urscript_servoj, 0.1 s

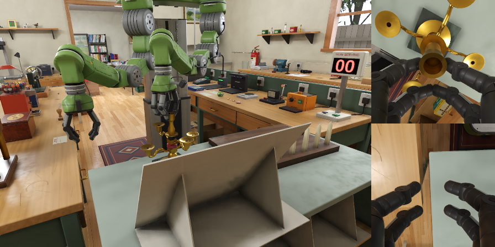R joints 47 -11 70 55 119 149 -18, 371 -508 1030, 0 0 -100, 0 100 0, 29, tips 18 -23 147, 18 22 147, -18 22 147, -18 -22 147. L joints -51 31 32 53 66 -155 -121, 423 -224 1073, 0 1 -100, 52 -85 0, 21, tips 19 17 145, 18 -19 145, -18 -5 140, -18 5 140. Torso joints 827. Base. Camera 1176 -513 1321, -85 42 -33, 45 89 -2
servoj([0.8174, -0.1952, 1.2140, 0.9585, 2.0709, 2.6053, -0.3158]) # right
rq_move(196) # right
set_thumb([0.018, -0.023, 0.147]) # right
set_index([0.018, 0.022, 0.147]) # right
set_middle([-0.018, 0.022, 0.147]) # right
set_ring([-0.018, -0.022, 0.147]) # right
servoj([-0.8907, 0.5331, 0.5525, 0.9306, 1.1537, -2.7129, -2.1181]) # left
rq_move(213) # left
set_thumb([0.019, 0.017, 0.145]) # left
set_index([0.018, -0.019, 0.145]) # left
set_middle([-0.018, -0.005, 0.140]) # left
set_ring([-0.018, 0.005, 0.140]) # left
set_torso([0.827])
set_base([0.000, 0.000, 0.0000])

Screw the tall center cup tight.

servoj([0.8180, -0.1933, 1.2130, 0.9570, 2.0720, 2.6055, -0.3162]) # right
rq_move(195) # right
set_thumb([0.018, -0.023, 0.146]) # right
set_index([0.018, 0.023, 0.147]) # right
set_middle([-0.018, 0.023, 0.147]) # right
set_ring([-0.018, -0.023, 0.147]) # right
servoj([-0.8874, 0.5155, 0.5311, 0.9967, 1.2281, -2.7963, -2.4395]) # left
rq_move(243) # left
set_thumb([0.019, -0.015, 0.127]) # left
set_index([0.018, 0.028, 0.114]) # left
set_middle([-0.018, 0.025, 0.119]) # left
set_ring([-0.018, -0.025, 0.119]) # left
set_base([0.000, 0.000, -0.0002])
